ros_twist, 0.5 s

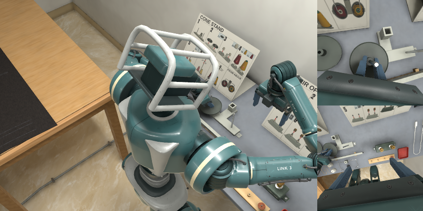R 385 -159 358, 0 0 -100, 0 -100 0, 110. L 438 172 59, 43 -20 -88, -40 -92 2, 20. Base. Camera -305 -487 1271, 34 53 -78, 79 -61 -6

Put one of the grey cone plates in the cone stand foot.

right_twist: {linear: {x: 0.000, y: 0.000, z: 0.000}, angular: {x: 0.00, y: 0.00, z: 0.00}}
right_gripper: {position: 0.110}
left_twist: {linear: {x: 0.000, y: 0.000, z: -0.024}, angular: {x: 0.00, y: 0.00, z: 0.00}}
left_gripper: {position: 0.010}
cmd_vel: {linear: {x: 0.000, y: 0.000}, angular: {z: 0.000}}
